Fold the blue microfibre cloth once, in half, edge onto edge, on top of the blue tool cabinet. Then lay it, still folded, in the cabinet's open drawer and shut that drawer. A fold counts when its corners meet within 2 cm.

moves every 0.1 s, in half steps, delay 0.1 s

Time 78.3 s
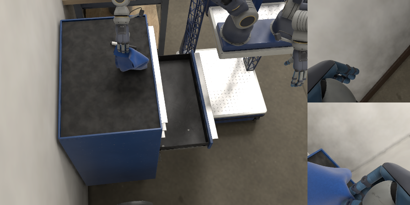C562 R478783465501598480504480402005t514522605i519539605m504539606r489538602e552732517 L644771430500600500488500599081t513510603i518411604m503411605r489410602e677704528

R497430560494498501500
R497432558494498501500
R496432559496498499500
R496436559496498499500
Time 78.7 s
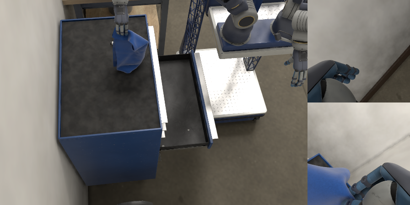C562 R477769478501597476505476403005t514522605i519540605m504539606r489538602e552730523 L644771430500600500488500599081t513510603i518411604m503411605r489410602e677704528

R497448548496498499500
R498464533
R498482519
R500494507
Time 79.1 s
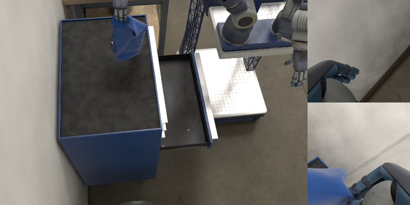C562 R476759486502597474506474404005t514522605i519540605m504539606r489538602e550731528 L644771430500600500487500599081t513510603i518411604m503411605r489410602e677704528

hold
hold
hold
hold
